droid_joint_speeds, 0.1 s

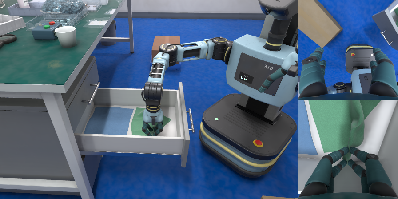R joints 89 34 -92 74 90 -87 -101, 569 -199 384, 1 0 -100, -76 65 -1, 0, tips 18 -5 132, 19 10 132, -19 6 132, -19 -11 132. L joints 143 42 -102 93 -49 111 -35, 386 182 699, 0 0 -100, 0 -100 0, 112, tips 19 66 131, 19 -66 131, -19 -66 131, -19 66 131. Torso joints 133. Camera 1017 280 1059, -53 -59 -60, -74 67 0

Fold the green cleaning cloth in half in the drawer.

[-0.12, 0.01, -0.02, 0.35, -0.07, 0.09, 0.30, 1.00, 0.000, 0.000, 0.000, 0.000, 0.000, 0.000, 0.000, 0.000, 0.000, 0.000, 0.000, 0.000, 0.00, 0.00, 0.00, 0.00, 0.00, 0.00, 0.00, 0.00, 0.000, 0.000, 0.000, 0.000, 0.000, 0.000, 0.000, 0.000, 0.000, 0.000, 0.000, 0.000, 0.000]
